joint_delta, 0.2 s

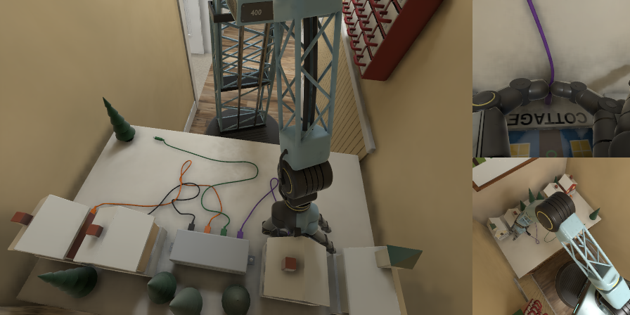R joints 19 62 11 92 -20 15 -66, 816 -121 20, 23 3 -97, 32 94 10, 0, tips 0 -15 158, 30 113 166, 0 9 161, -30 113 166. Torso joints 657. Base. Camera 923 -321 676, -52 15 -84, 24 97 2

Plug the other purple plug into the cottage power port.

R503504504489499505496499t500503499i500500500m500493496r500500500 B500500500
